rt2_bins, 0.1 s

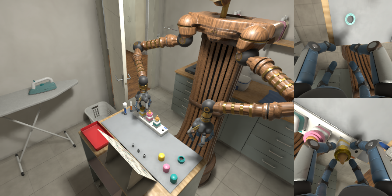R 460 -324 129, 0 -1 -100, -24 -97 1, 62, tips 0 -41 178, 41 0 179, 0 41 179, -42 0 179. L 447 243 194, 0 0 -100, 66 -75 0, 65, tips 0 42 179, 42 0 179, 0 -42 179, -42 0 179. Base. Camera 1236 554 1058, -56 -60 -57, -74 67 2

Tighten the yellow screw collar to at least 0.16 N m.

0 128 128 128 127 128 167 174 128 128 128 128 128 128 128 128 128 128 128 128 128 128 128 128 128 128 170 128 128 128 128 128 128 128 128 128 128 128 128 128 128 128
